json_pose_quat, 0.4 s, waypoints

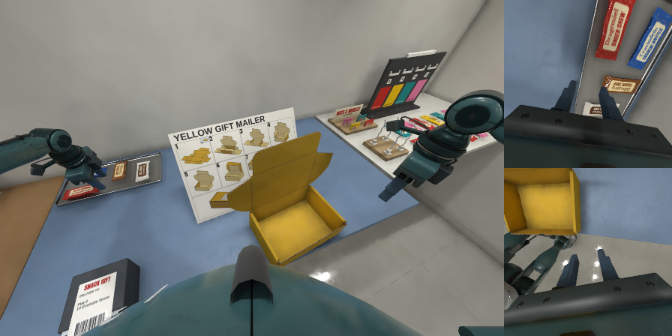R 379 -332 213, 0 14 -99, 64 -76 -11, 36. L 533 534 78, 20 7 -98, 92 33 21, 43. Base. Head 0 45. Camera 111 0 561, 71 0 -71, 0 -100 0
{"right": {"position": [0.379, -0.332, 0.213], "rotation": [0.065, -0.937, -0.342, -0.023], "gripper": 0.036}, "left": {"position": [0.533, 0.534, 0.078], "rotation": [0.061, 0.573, 0.813, 0.086], "gripper": 0.043}, "base": [0.000, 0.000, 0.000], "head": [-0.001, 0.784]}

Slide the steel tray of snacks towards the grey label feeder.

{"right": {"position": [0.380, -0.332, 0.213]}, "left": {"position": [0.533, 0.531, 0.021], "rotation": [0.061, 0.573, 0.813, 0.085], "gripper": 0.031}, "head": [-0.003, 0.784]}
